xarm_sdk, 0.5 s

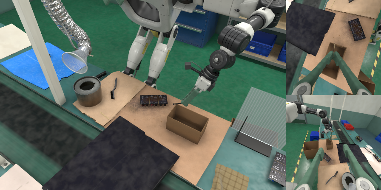R 393 77 1250, 26 88 -40, 94 -13 32, 70. L 493 520 935, 29 -34 -90, -96 -17 -24, 0. Camera 1142 718 1658, -58 -38 -72, -54 84 0
right.set_servo_cartesian([393.3, 77.1, 1249.6, 141.4, -59.4, 116.5])
right.set_gripper_position(483)
left.set_servo_cartesian([492.9, 519.5, 935.2, -165.0, -22.1, -85.6])
left.set_gripper_position(2)

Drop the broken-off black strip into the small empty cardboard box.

right.set_servo_cartesian([393.5, 77.2, 1249.5, 141.4, -59.4, 116.5])
left.set_servo_cartesian([504.6, 564.5, 862.5, -164.8, -20.1, -84.2])
